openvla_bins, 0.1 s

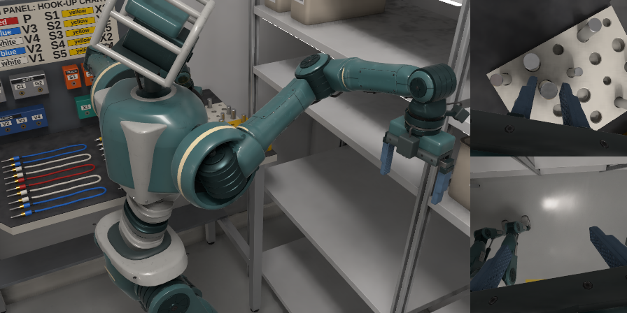R 341 50 976, 1 84 54, 59 43 -68, 110. L -166 -181 1942, 13 54 83, 96 14 -24, 33. Base. Camera 936, -1 -84 -54

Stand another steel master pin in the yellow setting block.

128 128 128 128 128 128 255 128 129 128 128 128 128 0 128 128 128
